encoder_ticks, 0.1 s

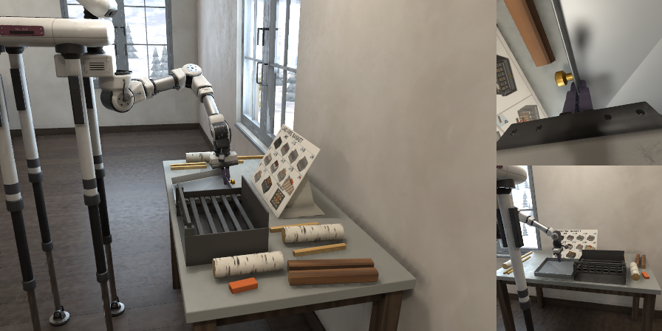R joints -31 104 119 117 99 58 3, 664 -146 815, 13 -1 -99, -99 0 -13, 3. Torso joints 676. Base. Camera 348 -1700 1424, 24 92 -32, 97 -25 2
1695,3228,3396,3378,3169,2704,2086,3,676,0,0,2048

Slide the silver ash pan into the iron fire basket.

1690,3229,3386,3369,3131,2711,2117,0,676,0,0,2048
